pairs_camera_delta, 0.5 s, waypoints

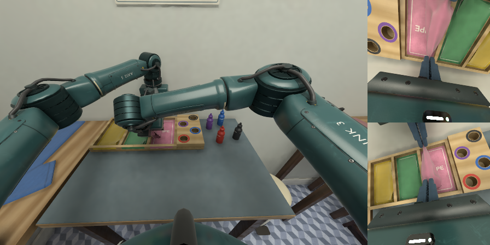R -121 18 473, -2 20 98, 100 -1 2, 3. L -120 -55 572, 0 77 64, -100 1 -1, 2. Base. Head 0 37. Camera 395, 0 -80 -60

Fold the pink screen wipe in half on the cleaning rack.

R: position x=+2 y=-15 z=-12 rotation rx=+0.1 ry=+0.0 rz=+0.0 grip=-3 | L: position x=+1 y=-15 z=-12 grip=-1
